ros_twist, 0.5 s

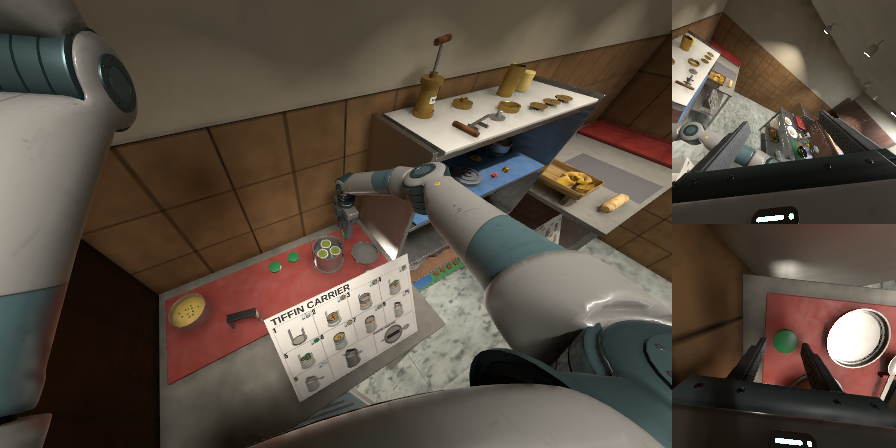R 746 -226 42, 0 0 -100, -98 -18 0, 64. L 342 -88 990, -23 -94 -25, -63 -5 77, 128. Head -15 48. Camera 134 -22 807, 64 -17 -75, -26 -97 0

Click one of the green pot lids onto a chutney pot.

right_twist: {linear: {x: -0.002, y: -0.002, z: -0.008}, angular: {x: 0.00, y: 0.00, z: 0.00}}
right_gripper: {position: 0.064}
left_twist: {linear: {x: 0.000, y: 0.000, z: 0.000}, angular: {x: 0.00, y: 0.00, z: 0.00}}
left_gripper: {position: 0.128}
head: {pan: 0.00, tilt: 0.00}
